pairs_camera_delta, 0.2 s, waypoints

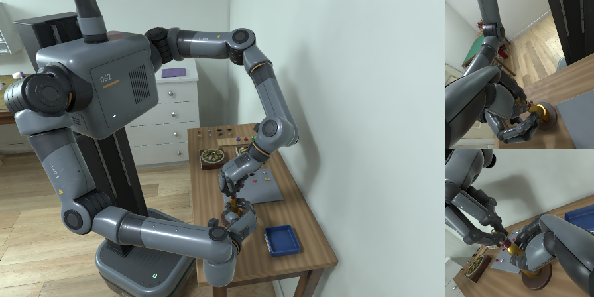R 37 173 782, -27 -34 90, 96 -17 22, 16, tips 17 29 123, 25 61 124, 6 62 125, -13 42 57. L 33 120 753, 0 80 60, 94 -20 26, 4, tips 18 -36 124, 24 -57 125, 6 -56 124, -14 -43 56. Base. Camera 1441, 0 -81 -59

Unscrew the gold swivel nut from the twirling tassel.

R: position x=+0 y=+0 z=+0 grip=-14 thumb thumb_x=+3 thumb_y=+32 thumb_z=-13 index index_x=-1 index_y=-14 index_z=-5 middle middle_x=+0 middle_y=-17 middle_z=-8 ring ring_x=+0 ring_y=-1 ring_z=+1 | L: position x=-1 y=-1 z=+0 rotation rx=-0.6 ry=-19.8 rz=-15.2 grip=-4 thumb thumb_x=+4 thumb_y=-23 thumb_z=-9 index index_x=-1 index_y=+16 index_z=-6 middle middle_x=+0 middle_y=+11 middle_z=-6 ring ring_x=+0 ring_y=+0 ring_z=+0
